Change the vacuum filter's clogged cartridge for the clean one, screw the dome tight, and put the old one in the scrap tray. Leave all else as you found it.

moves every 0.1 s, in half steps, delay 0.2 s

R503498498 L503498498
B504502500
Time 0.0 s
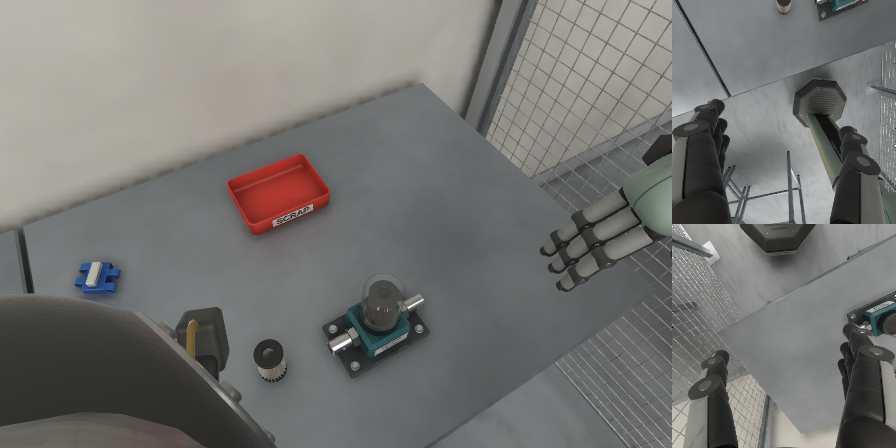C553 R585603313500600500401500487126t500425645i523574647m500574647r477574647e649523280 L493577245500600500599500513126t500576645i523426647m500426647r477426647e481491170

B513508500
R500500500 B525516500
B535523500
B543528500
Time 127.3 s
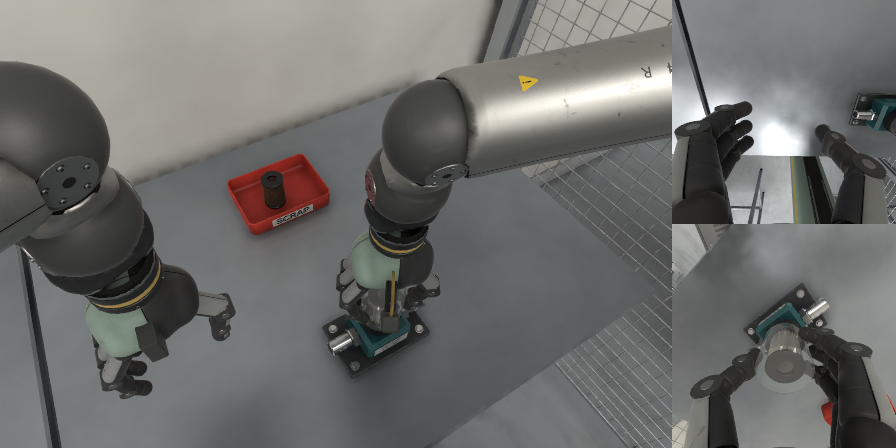C553 R519631312501600500401501511051t500466645i523525646m500535646r477526646e589535309 L461616289500600500589500546073t500546645i523456646m500455646r477456647e428533226

R499500498501554502500
R499500498500546500500e495498496
R500500500500542500500
R501498497500538500500e496500498
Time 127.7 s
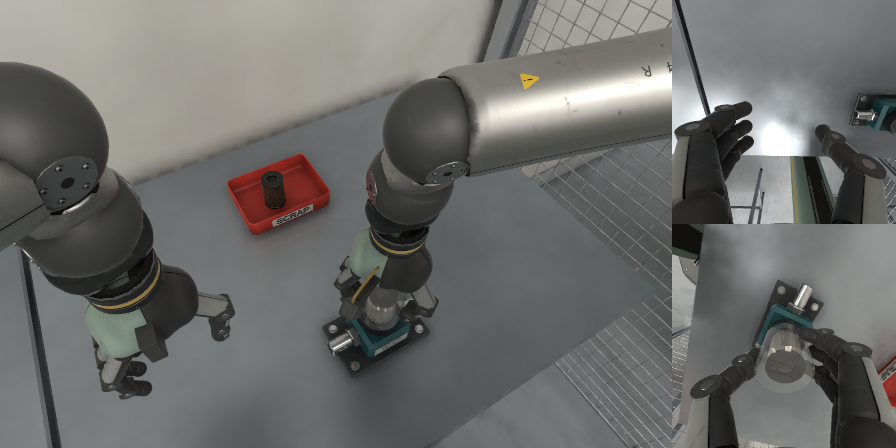C553 R519631312500600500416500554051t500466645i523525646m500535646r477526646e590536309 L461616289500600500589500546073t500546645i523456646m500455646r477456647e428533226

R501498497500534500500
R501498497500530500500
R501498497500528500500
R501498497500526500500
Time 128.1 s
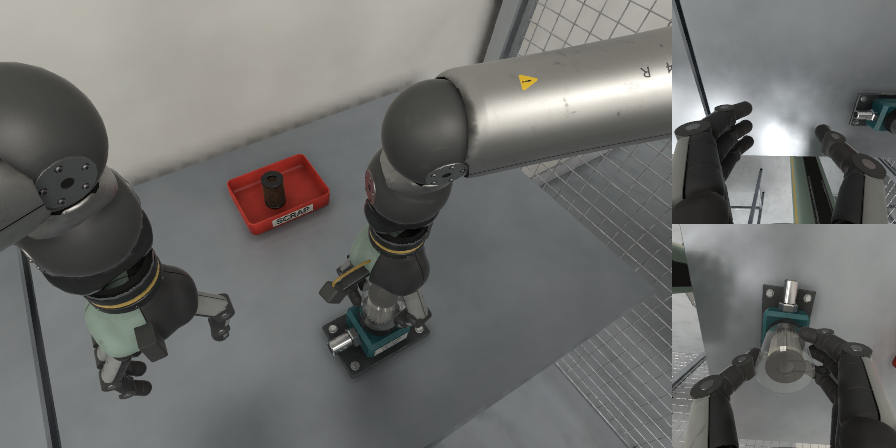C553 R519631312500600500435501576051t500466645i523525646m500535646r477526646e589535309 L461616289500600500589500546073t500546645i523456646m500455646r477456647e428533226

R501498497500526500500
R501498497500516500500
hold
hold
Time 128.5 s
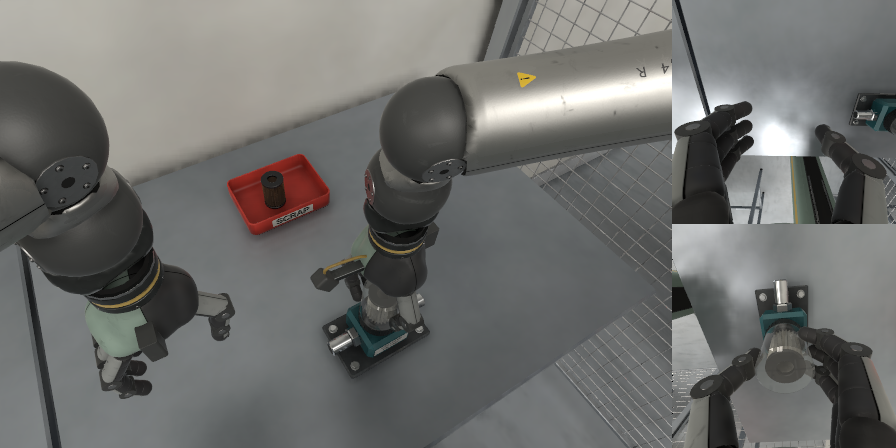C553 R519631312500600500452501588051t500466645i523525646m500535646r477526646e590537309 L461616289500600500589500546073t500546645i523456646m500455646r477456647e428533226

Rt500526492i500487496m500486497r500486496
Rt500509498i500496499m500495499r500495499
Rt500499500i500501500m500501500r500501500
hold
Rr500501500
Rt500499500i500501500m500501500
Rt500498500i500503500m500503500r500503500
Rt500494500i500510500m500507500r500509500
Rt500490500i500517499m500509500r500516499
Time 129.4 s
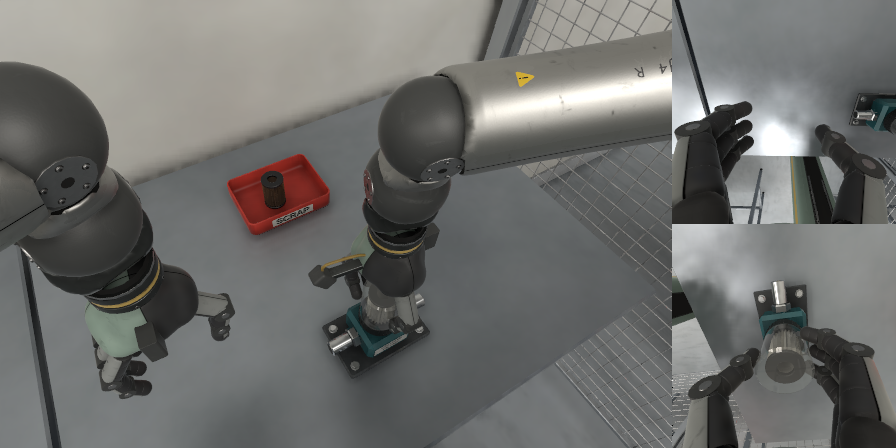C553 R519631312500600500454501589057t500463645i523527647m500537646r477529647e589538309 L461616289500600500589500546073t500546645i523456646m500455646r477456647e428533226

Rt500489500i500516500m500510500r500516500
Rt500493500m500506500r500509500
Rt500497500m500502500
Ri500501500m500499500
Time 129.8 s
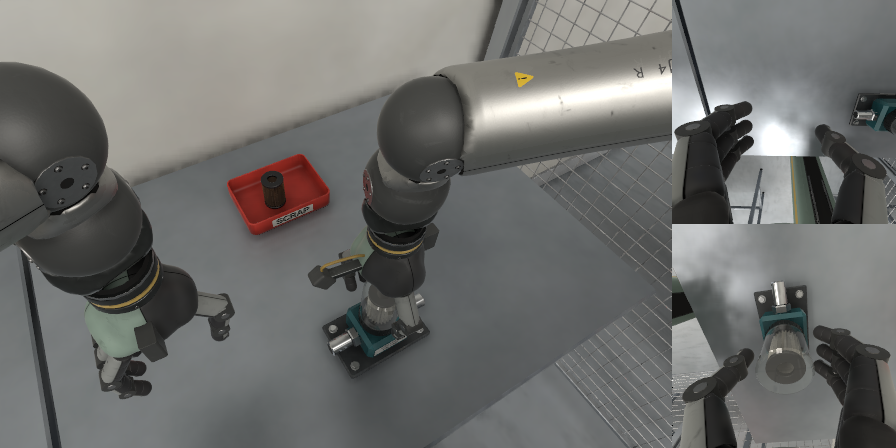C553 R519631312500600499454501589075t500454645i523543646m500547646r477544647e589538309 L461616289500600500589500546073t500546645i523456646m500455646r477456647e428533226

Rm500498500
Rm500497500
Rm500498500
hold
R503498498501498502500
R503498498501480502500
R501498497500460500500
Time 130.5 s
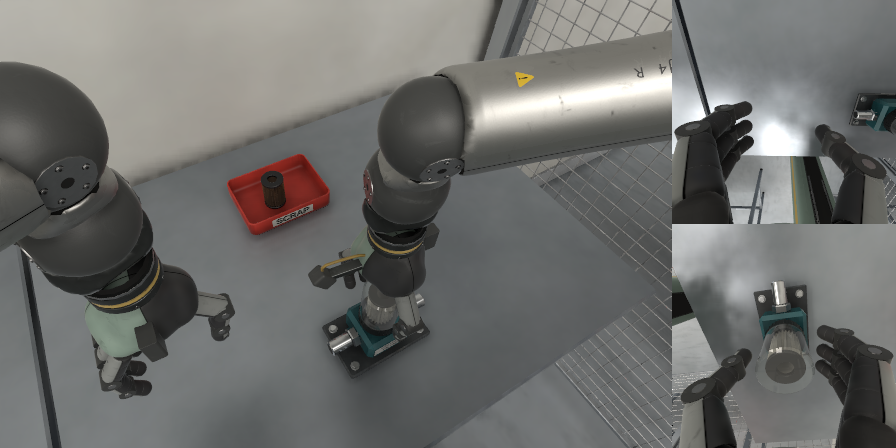C553 R519631312500600500454501589075t500453645i523545647m500546646r477545647e589538309 L461616289500600500589500546073t500546645i523456646m500455646r477456647e428533226

R501498497500448500500e489482490
R502500499500440500500
R506500499500432500500
R506498499500428500500
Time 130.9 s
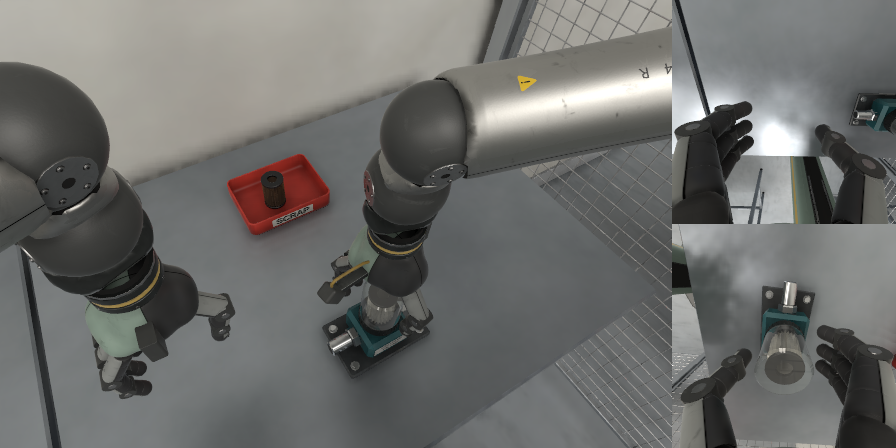C553 R519631312500600500429500571075t500453645i523545647m500546646r477545647e589535309 L461616289500600500589500546073t500546645i523456646m500455646r477456647e428533226

R504498500500422500500
R502498499500416500500e487474487
R501498497500414500500
R501498497500410500500
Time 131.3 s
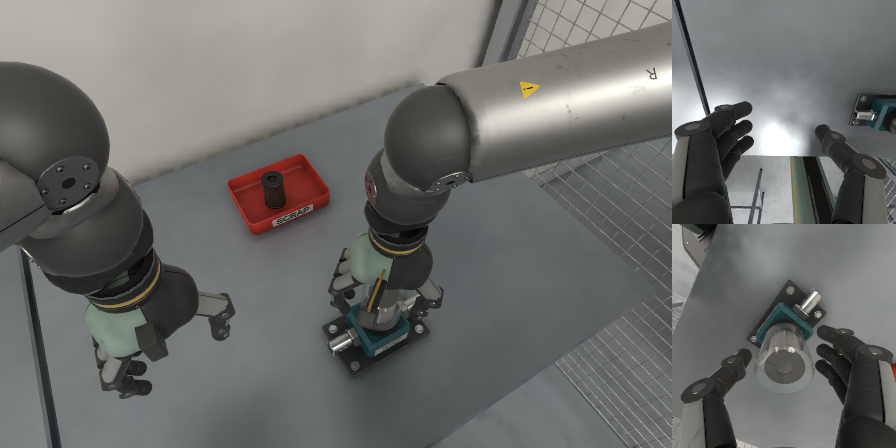C553 R519631312500600500402501521075t500453645i523545647m500546646r477545647e589531307 L461616289500600500589500546073t500546645i523456646m500455646r477456647e428533226

R502498499500408500500e488474484
R504498500500406500500
R504496500500402500500e494484490
R503498498498402501500e498500497
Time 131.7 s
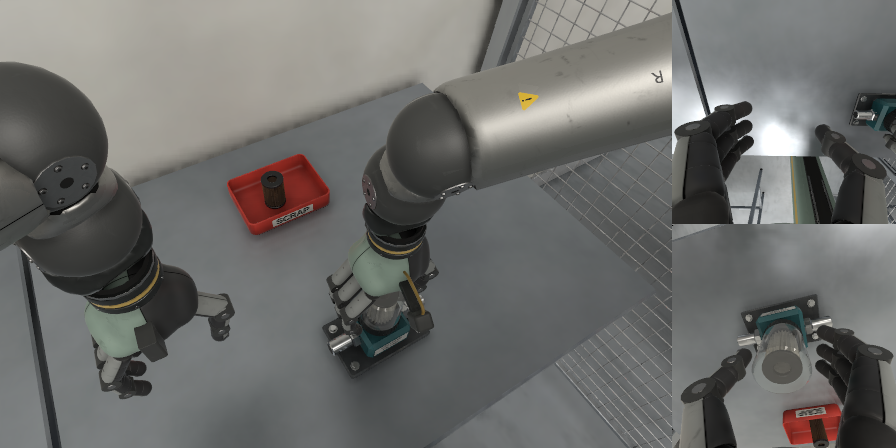C553 R519631312501600500411501455075t500453645i523545647m500546646r477545647e586525304 L461616289500600500589500546073t500546645i523456646m500455646r477456647e428533226

R502498499498404501500e498500497
R502498499501402502500e497502499
R501498497501400502500e497504502
R502498496500404500500e495502499
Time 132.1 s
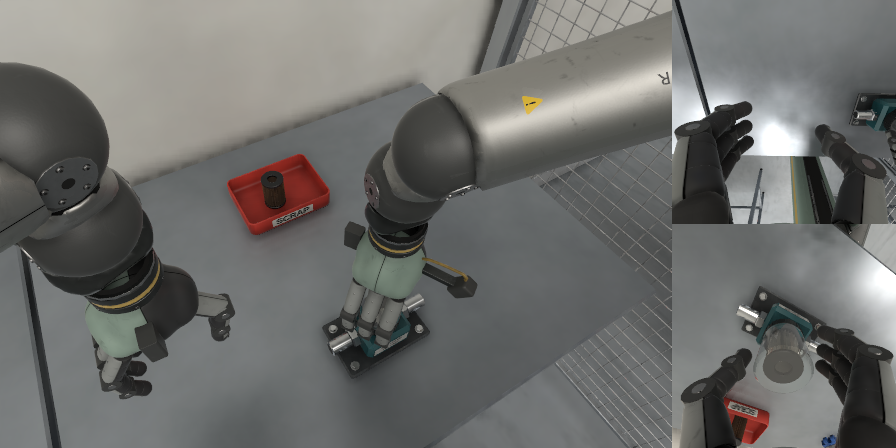C553 R519631313500600500465500406075t500453645i523545647m500546646r477545647e586523303 L461616289500600500589500546073t500546645i523456646m500455646r477456647e428533226

R502498496500406500500e493502497
R502498496500408500500e495502496
R502498499500412500500e497504499
R503498501501414502500e498506501
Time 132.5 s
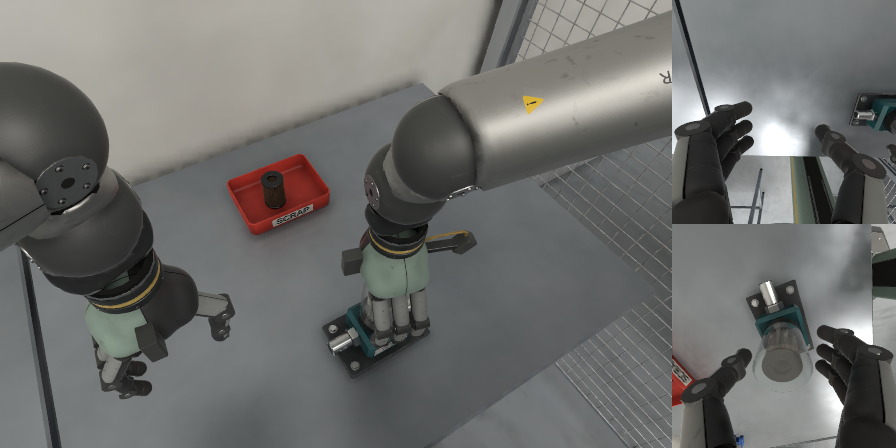C553 R519631312500600500535500406075t500453645i523545647m500546646r477545647e586523303 L461616289500600500589500546073t500546645i523456646m500455646r477456647e428533226

R502498499501418502500e498502501
R502500499500426500500e496504500
R503500498500432500500e495504499
R503500498500438500500
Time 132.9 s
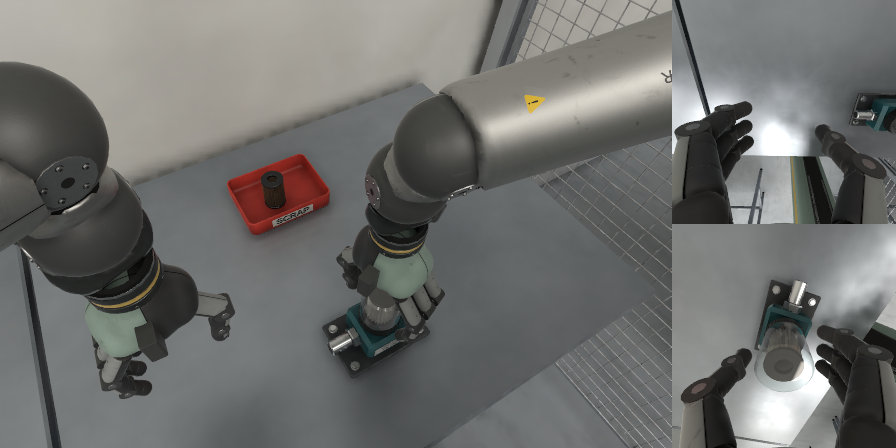C553 R519631312500600500584500445075t500453645i523545647m500546646r477545647e586523303 L461616289500600500589500546073t500546645i523456646m500455646r477456647e428533226

R503496498500444500500e497502499
R503496498500452500500
R503498498500472500500
hold
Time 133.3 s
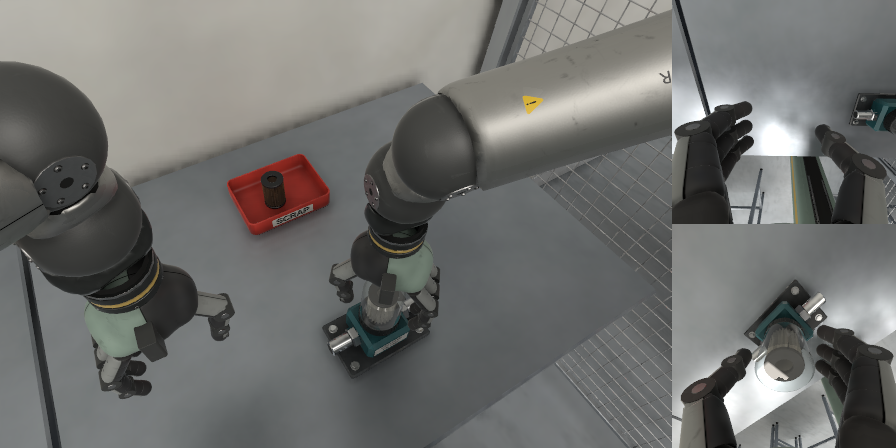C553 R519631312500600500599500487075t500453645i523545647m500546646r477545647e586522303 L460616289500600500589500546073t500546645i523456646m500455646r477456647e428533226

hold
Rt500501500i500498500m500498500r500498500
Rt500504500i500495500m500495500r500495500
Rm500495500
Rt500505500i500495500m500495500r500495500
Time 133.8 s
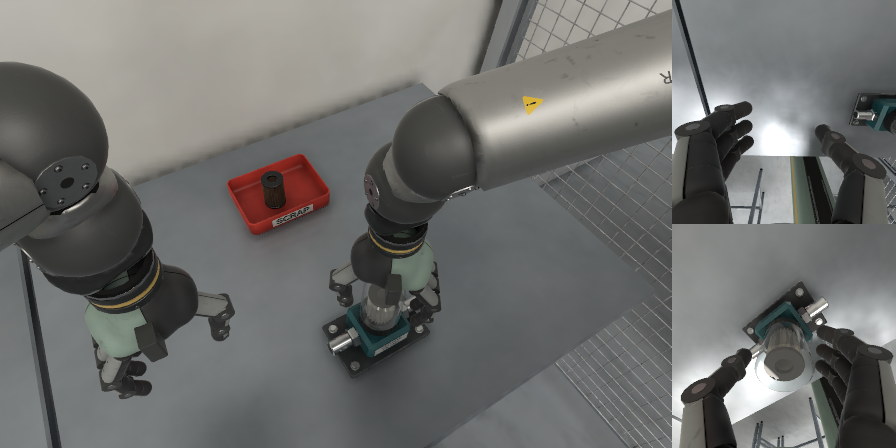C553 R519631312500600500600500495074t500453645i523544647m500545646r477545647e586522302 L461616289500600500589500546073t500546645i523456646m500455646r477456647e428533226

Rt500505500i500495500m500495500r500495500
Rt500505500i500495500m500495500r500495500
Rt500505500i500495500m500495500r500495500
Rt500505500i500495500m500495500r500495500
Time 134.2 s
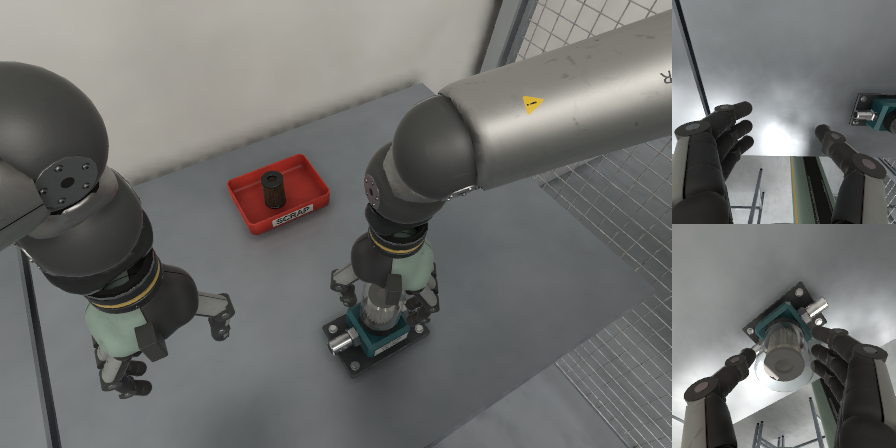C553 R519631312500600500600500495063t500458645i523538647m500539646r477538647e586522303 L461616289500600500589500546073t500546645i523456646m500455646r477456647e428533226

Rt500505500i500495500m500495500r500495500
Rt500505500i500495500m500501500r500495500
Rt500499500i500495500m500501500r500495500
Rt500499500i500495500r500495500
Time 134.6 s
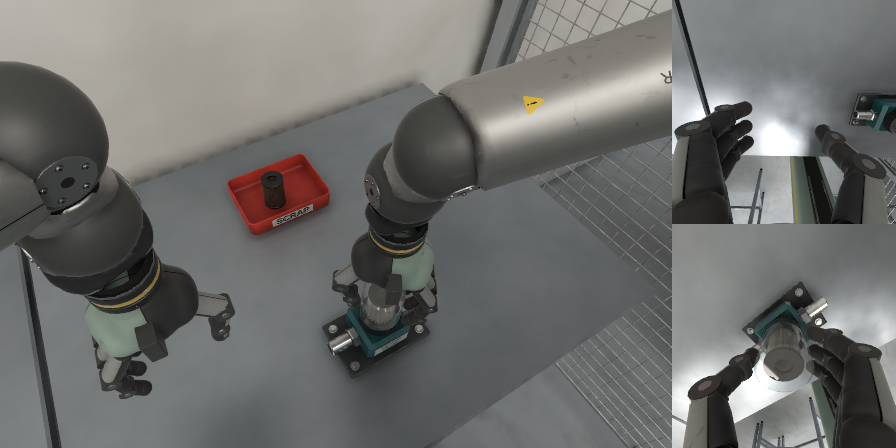C553 R519631312500600500600500495055t500463645i523533647m500535647r477533647e586522303 L461616289500600500589500546073t500546645i523456646m500455646r477456647e428533226

Ri500495500r500495500
Ri500499500r500495500
Rr500495500
R501498497501502502500t500501500i500499500r500499500
R501498497501512502500t500514497i500492498m500493499r500494498
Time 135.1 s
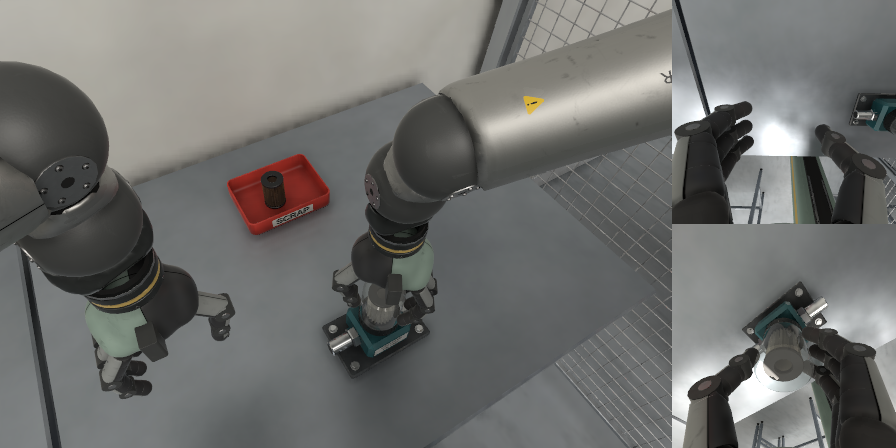C553 R519631312500600500600500495057t500462645i523529647m500537647r477527647e586522303 L461616289500600500589500546073t500546645i523456646m500455646r477456647e428533226

R501498497500524500500t500526493i500486496m500486498r500487496
R501498497500528500500t500533488i500481494m500482496r500482494
R501498497500528500500t500532489i500482495
R501498497500530500500t500532489i500481495m500481496r500481494
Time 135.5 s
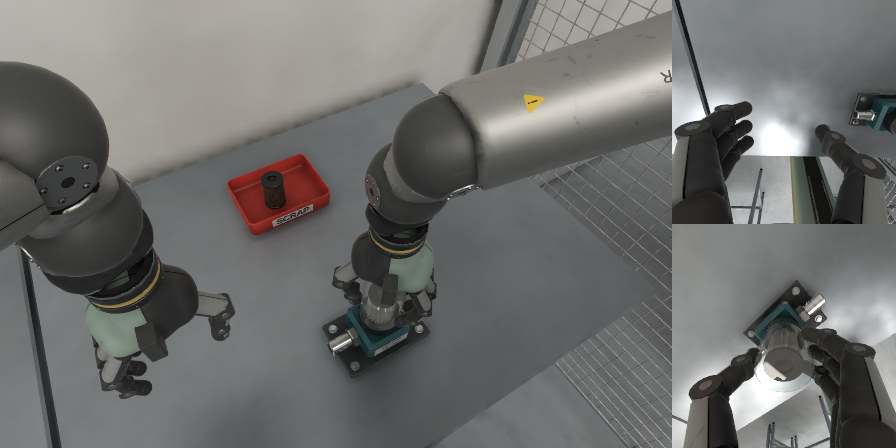C553 R519631312500600500599500483052t500465644i523527646m500535646r477526647e586523303 L461616289500600500589500546073t500546645i523456646m500455646r477456647e428533226

R502498496501530502500
R502498496501530502500
R502500496500530500500
R502500496500530500500
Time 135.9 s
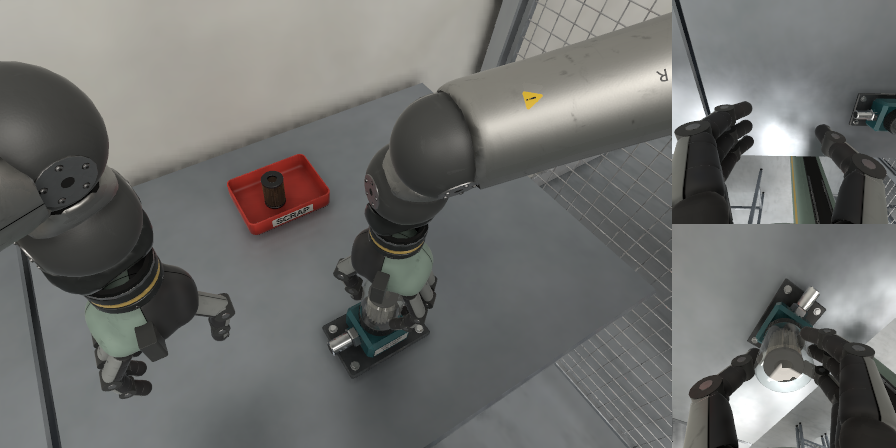C553 R519631312500600500593500462051t500466644i523527646m500534646r477525646e587525304 L461616289500600500589500546073t500546645i523456646m500455646r477456647e428533226

R502498496500530500500
R502498496500530500500
R502498496501530502500
R502498496501530502500
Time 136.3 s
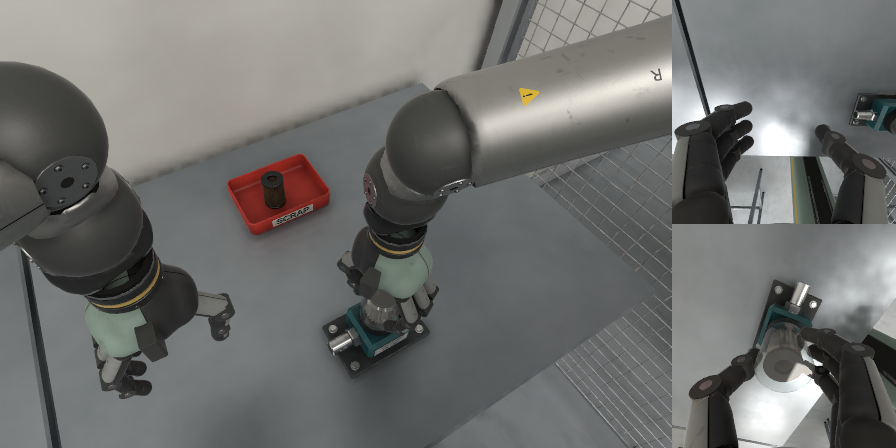C553 R519631312501600500582500442051t500466644i523527646m500534646r477525646e587527305 L461616289500600500589500546073t500546645i523456646m500455646r477456647e428533226

R502498496500528500500
R501498497500518500500
hold
hold
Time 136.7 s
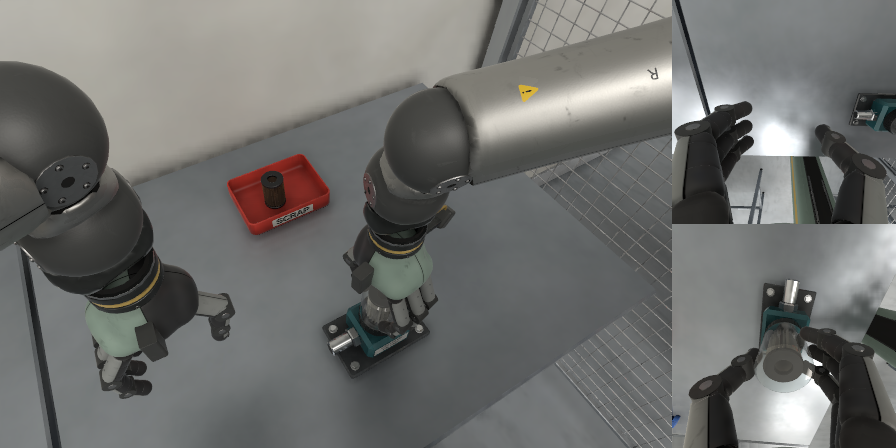C553 R519631312501600500569500427051t500466644i523527646m500534646r477525646e588529306 L461616289500600500589500546073t500546645i523456646m500455646r477456647e428533226

R502498496501512502500
R501498497501526502500
R501498497500530500500
R501498497500530500500
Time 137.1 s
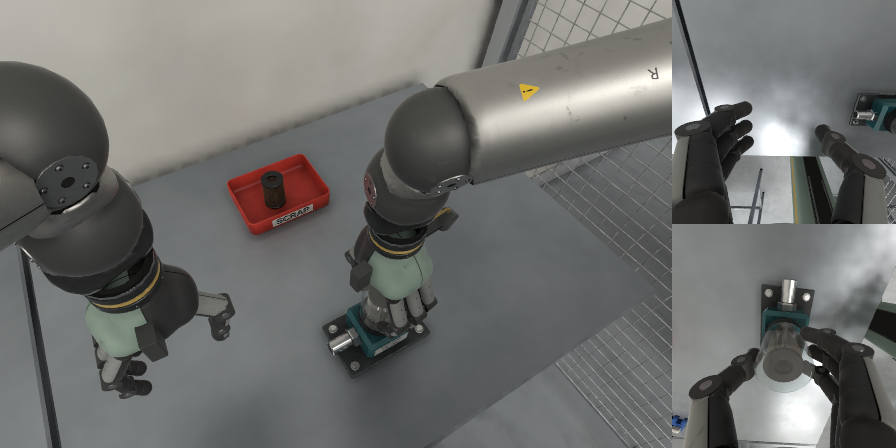C553 R519631312500600501564500423051t500466644i523527646m500534646r477525646e588529307 L461616289500600500589500546073t500546645i523456646m500455646r477456647e428533226

R501498497501532502500
R501498497501532502500
R501500497500532500500
R500500496500532500500
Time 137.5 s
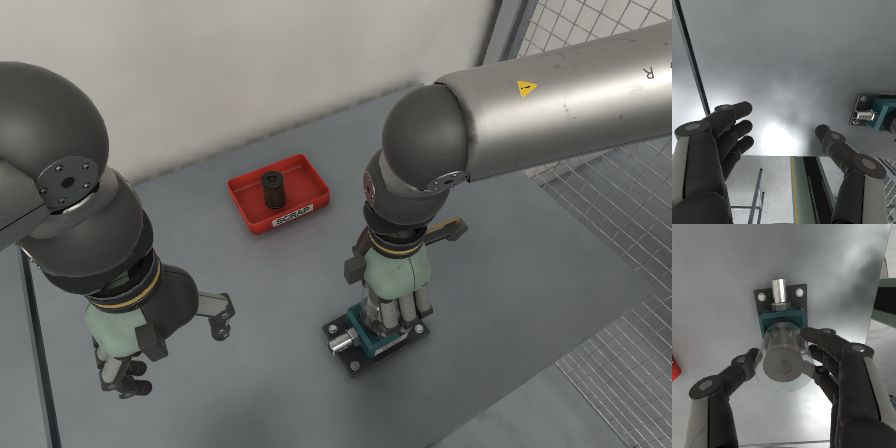C553 R519631312500600500546500411051t500466644i523526646m500534646r477525646e588532307 L461616289500600500589500546073t500546645i523456646m500455646r477456647e428533226

R501500497501524502500
hold
hold
R501500497500514500500
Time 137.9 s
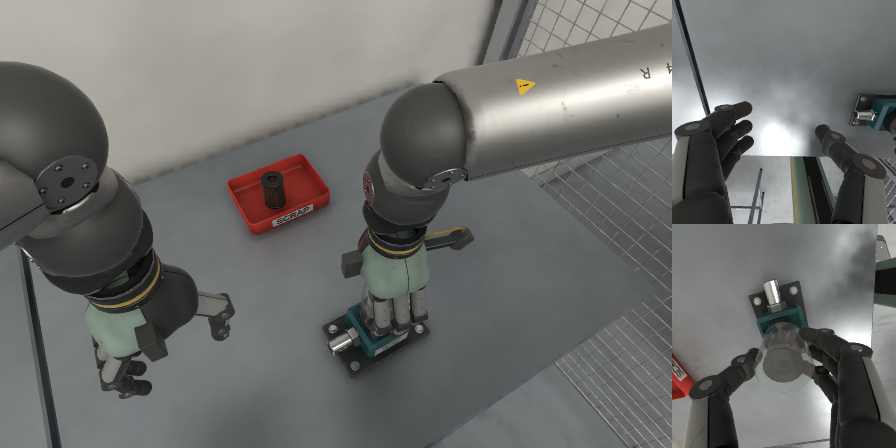C553 R519631312500600500533500406051t500466644i523525646m500534646r477525646e588533308 L461616289500600500589500546073t500546645i523456646m500455646r477456647e428533226

R501500497500520500500
R501500497500522500500
R501500497501522502500
R501500497501522502500
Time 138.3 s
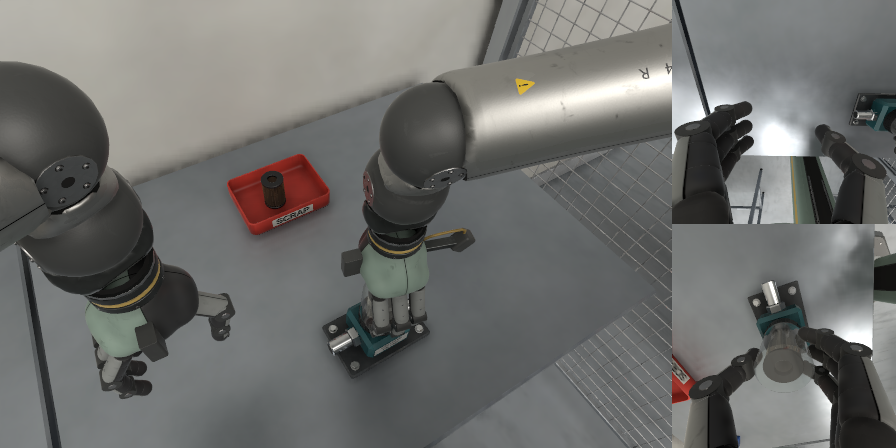C553 R519631312501600500529500404051t500465644i523525646m500534646r477525646e588533308 L461616289500600500589500546073t500546645i523456646m500455646r477456647e428533226

R501500497499522503500t500533489i500486496
R501500497500520500500
hold
hold
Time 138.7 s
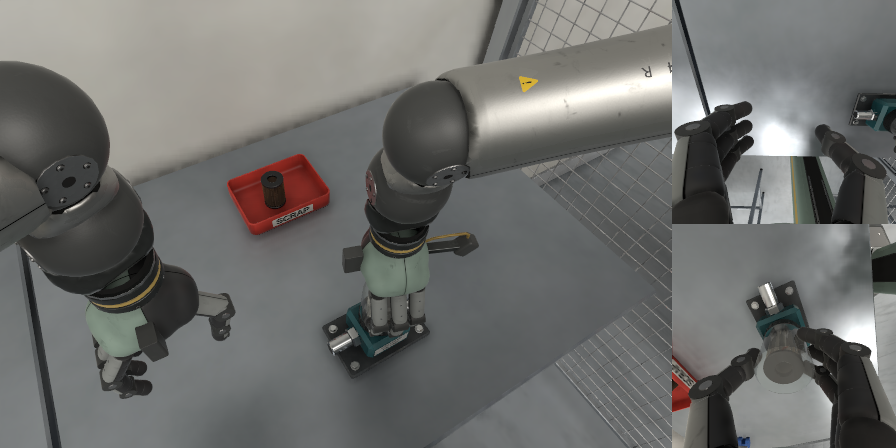C553 R520631313500600500522500402052t500465644i523523646m500535646r477526646e589534308 L461616289500600500589500546073t500546645i523456646m500455646r477456647e428533226

Rt500525493i500491497m500486497r500484496
Rt500509498i500497499m500495499r500494499
Rt500499500i500501500m500501500r500500501
Rr500501500
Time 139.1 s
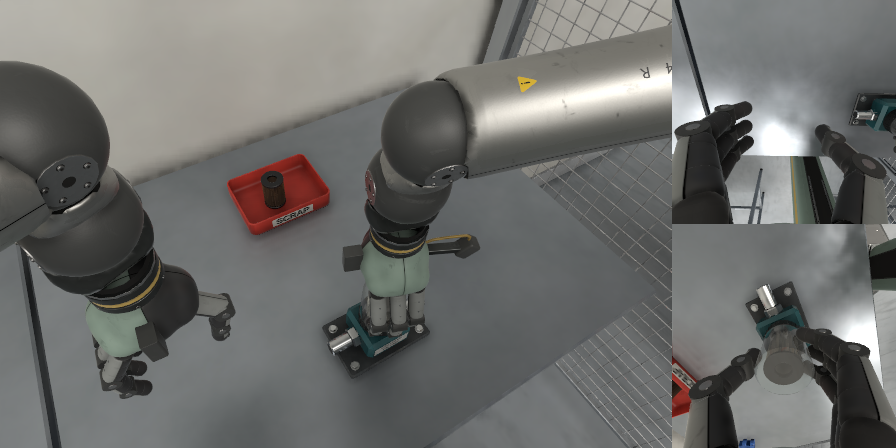C553 R520631313501600500519500402052t500465644i523522646m500535646r477527647e589534308 L461616289500600500589500546073t500546645i523456646m500455646r477456647e428533226

R498500497501504502500i500501500m500501500
Rt500501500i500501500r500501499
Rt500498500i500503500m500503500r500503500
Rt500494500i500510500m500507500r500508500
